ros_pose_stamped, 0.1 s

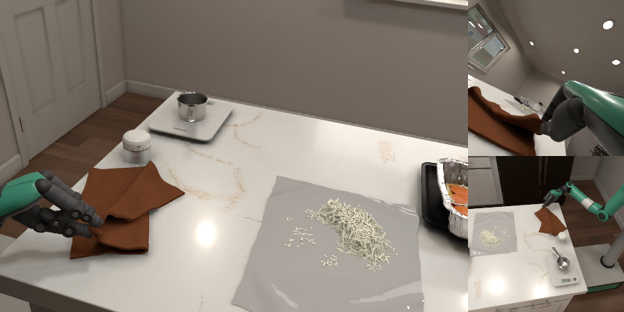R 558 -241 66, 70 36 -62, 55 28 79, 0, tips 21 48 153, 24 69 156, 9 55 79. Camera 904 -684 544, -21 82 -53, 96 29 7
pose: {position: {x: 0.5584, y: -0.2407, z: 0.0662}, orientation: {x: 0.468, y: 0.767, z: 0.374, w: 0.229}}
gripper: {position: 0.0000}
thumb: {thumb_x: 0.0213, thumb_y: 0.0482, thumb_z: 0.1530}
index: {index_x: 0.0243, index_y: 0.0687, index_z: 0.1560}
middle: {middle_x: 0.0087, middle_y: 0.0554, middle_z: 0.0787}

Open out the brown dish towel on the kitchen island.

pose: {position: {x: 0.5590, y: -0.2417, z: 0.0493}, orientation: {x: 0.468, y: 0.767, z: 0.374, w: 0.229}}
thumb: {thumb_x: 0.0227, thumb_y: 0.0634, thumb_z: 0.1478}
index: {index_x: 0.0276, index_y: 0.0495, index_z: 0.1491}
middle: {middle_x: 0.0087, middle_y: 0.0551, middle_z: 0.0786}
